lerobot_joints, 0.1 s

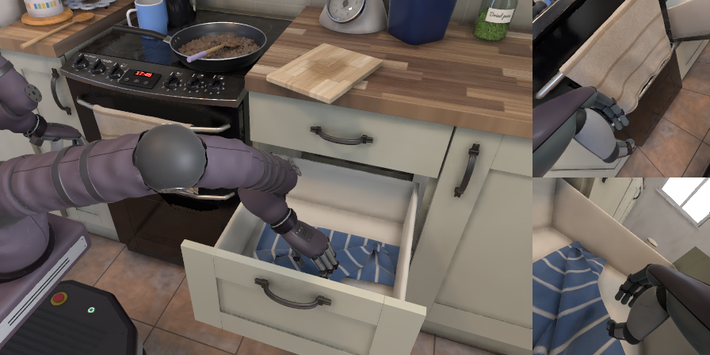R joints 85 45 46 96 63 -55 -62, 368 -693 557, 3 -9 -100, -4 -99 9, 37, tips 15 16 139, 20 68 141, 4 68 140, -13 68 136, -27 70 121. L joints -28 32 2 137 49 -27 -50, 416 24 645, 0 0 -100, -93 37 0, 25, tips 15 -22 140, 21 -61 141, 4 -62 141, -13 -62 136, -27 -65 120. Torso joints 329. Camera -300 -817 1391, 72 26 -64, 34 -94 0
{"right_j1.pos": 85.4, "right_j2.pos": 45.2, "right_j3.pos": 45.9, "right_j4.pos": 96.2, "right_j5.pos": 63.5, "right_j6.pos": -54.8, "right_j7.pos": -62.2, "right_grip.pos": 32, "right_thumb_x.pos": 15.0, "right_thumb_y.pos": 15.9, "right_thumb_z.pos": 139.3, "right_index_x.pos": 20.5, "right_index_y.pos": 67.8, "right_index_z.pos": 140.7, "right_middle_x.pos": 3.9, "right_middle_y.pos": 68.1, "right_middle_z.pos": 140.3, "right_ring_x.pos": -12.7, "right_ring_y.pos": 68.4, "right_ring_z.pos": 135.9, "right_little_x.pos": -27.2, "right_little_y.pos": 70.5, "right_little_z.pos": 120.9, "left_j1.pos": -27.5, "left_j2.pos": 32.1, "left_j3.pos": 1.7, "left_j4.pos": 137.2, "left_j5.pos": 48.5, "left_j6.pos": -26.8, "left_j7.pos": -49.7, "left_grip.pos": 22, "left_thumb_x.pos": 14.7, "left_thumb_y.pos": -21.9, "left_thumb_z.pos": 140.0, "left_index_x.pos": 21.1, "left_index_y.pos": -61.4, "left_index_z.pos": 140.8, "left_middle_x.pos": 4.2, "left_middle_y.pos": -61.9, "left_middle_z.pos": 140.7, "left_ring_x.pos": -12.7, "left_ring_y.pos": -62.2, "left_ring_z.pos": 135.5, "left_little_x.pos": -27.1, "left_little_y.pos": -64.9, "left_little_z.pos": 120.4, "t1.pos": 329.1}

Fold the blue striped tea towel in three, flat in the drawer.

{"right_j1.pos": 87.4, "right_j2.pos": 45.1, "right_j3.pos": 45.8, "right_j4.pos": 100.2, "right_j5.pos": 68.2, "right_j6.pos": -59.0, "right_j7.pos": -57.4, "right_grip.pos": 32, "right_thumb_x.pos": 14.6, "right_thumb_y.pos": 15.5, "right_thumb_z.pos": 139.7, "right_index_x.pos": 20.4, "right_index_y.pos": 67.8, "right_index_z.pos": 140.8, "right_middle_x.pos": 4.6, "right_middle_y.pos": 68.2, "right_middle_z.pos": 140.8, "right_ring_x.pos": -12.7, "right_ring_y.pos": 68.4, "right_ring_z.pos": 135.9, "right_little_x.pos": -27.9, "right_little_y.pos": 70.7, "right_little_z.pos": 121.2, "left_j1.pos": -27.5, "left_j2.pos": 32.1, "left_j3.pos": 1.7, "left_j4.pos": 137.2, "left_j5.pos": 48.5, "left_j6.pos": -26.9, "left_j7.pos": -49.7, "left_grip.pos": 22, "left_thumb_x.pos": 14.9, "left_thumb_y.pos": -21.6, "left_thumb_z.pos": 140.3, "left_index_x.pos": 20.8, "left_index_y.pos": -61.6, "left_index_z.pos": 141.0, "left_middle_x.pos": 4.2, "left_middle_y.pos": -61.8, "left_middle_z.pos": 140.7, "left_ring_x.pos": -12.7, "left_ring_y.pos": -62.2, "left_ring_z.pos": 135.5, "left_little_x.pos": -27.5, "left_little_y.pos": -64.9, "left_little_z.pos": 121.1, "t1.pos": 329.0}
